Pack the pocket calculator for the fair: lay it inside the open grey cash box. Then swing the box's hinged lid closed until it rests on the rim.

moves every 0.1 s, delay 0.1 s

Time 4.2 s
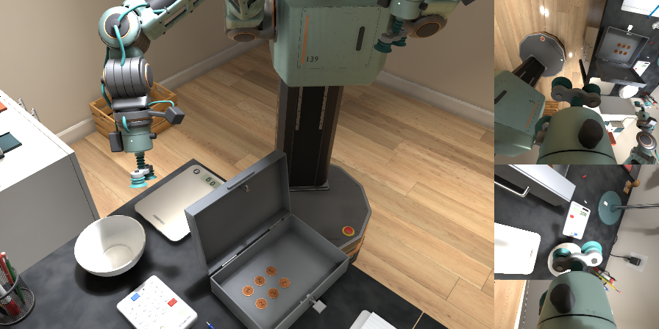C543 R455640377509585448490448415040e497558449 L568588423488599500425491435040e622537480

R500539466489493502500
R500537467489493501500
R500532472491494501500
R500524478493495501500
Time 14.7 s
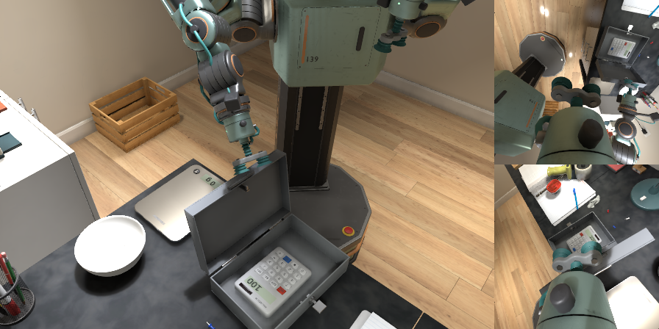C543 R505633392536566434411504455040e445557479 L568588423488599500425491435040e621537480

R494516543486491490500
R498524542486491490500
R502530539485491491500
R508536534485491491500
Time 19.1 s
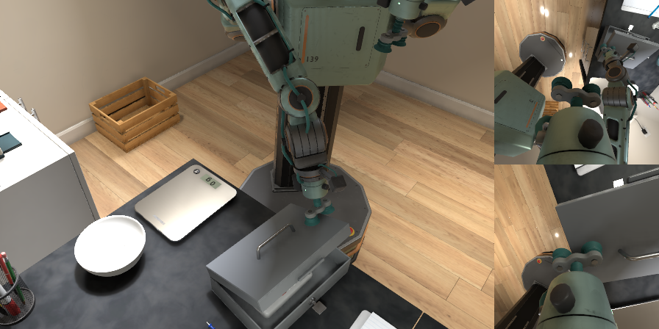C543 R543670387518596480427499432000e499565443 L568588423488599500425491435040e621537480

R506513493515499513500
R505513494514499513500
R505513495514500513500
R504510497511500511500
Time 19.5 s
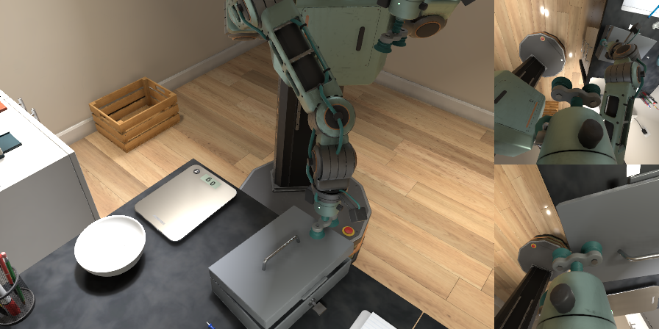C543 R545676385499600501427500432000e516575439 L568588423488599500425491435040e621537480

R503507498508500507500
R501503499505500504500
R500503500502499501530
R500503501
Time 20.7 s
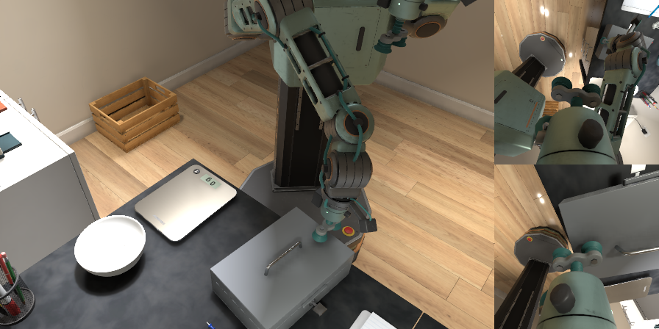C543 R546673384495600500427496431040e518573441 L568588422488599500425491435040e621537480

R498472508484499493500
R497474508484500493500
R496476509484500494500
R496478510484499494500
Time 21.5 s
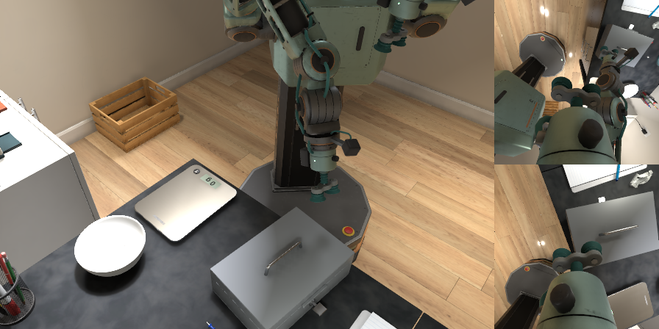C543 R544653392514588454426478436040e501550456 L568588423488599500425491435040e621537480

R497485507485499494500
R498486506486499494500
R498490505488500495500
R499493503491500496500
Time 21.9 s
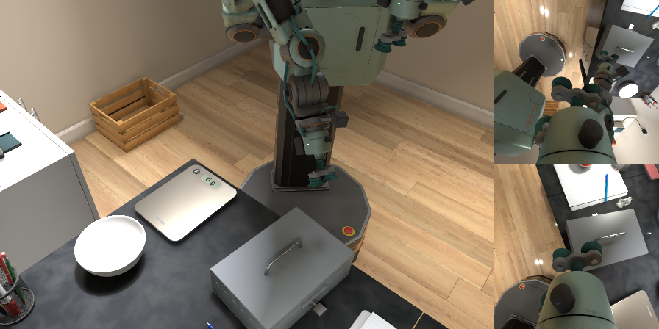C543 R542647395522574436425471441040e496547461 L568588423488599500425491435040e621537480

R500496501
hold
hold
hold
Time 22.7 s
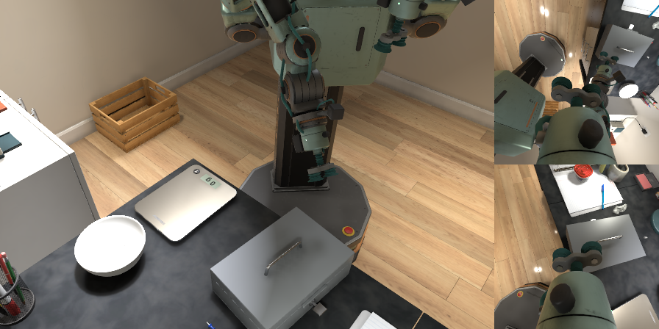C543 R543646395523572435424471441040e495547461 L568588423488599500425491435040e621537480

hold
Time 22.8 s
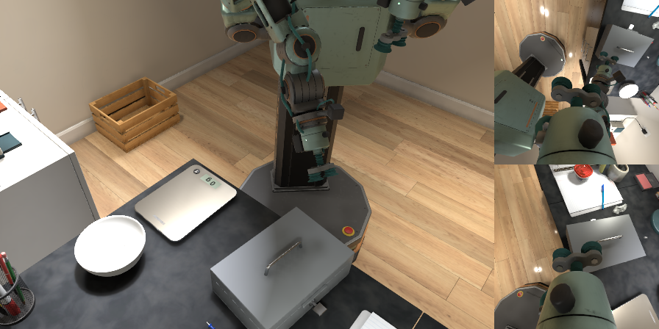C543 R543646395523572435424471441040e495547461 L568588423488599500425491435040e621537480

hold
hold
hold
hold
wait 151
done
